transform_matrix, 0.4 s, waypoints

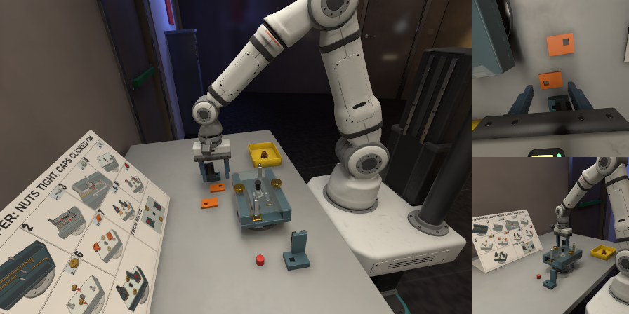R 487 -93 55, -1 1 -100, 100 -7 -1, 63. Base. Camera 481 508 474, -9 -86 -51, -99 14 -6
matrix: 0.072 0.997 -0.008 0.487 0.997 -0.072 0.009 -0.093 0.008 -0.008 -1.000 0.055; gripper: 0.063
base: 0.000 0.000 0.000

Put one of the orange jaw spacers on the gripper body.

matrix: 0.004 1.000 -0.008 0.487 1.000 -0.004 0.006 -0.094 0.006 -0.008 -1.000 0.014
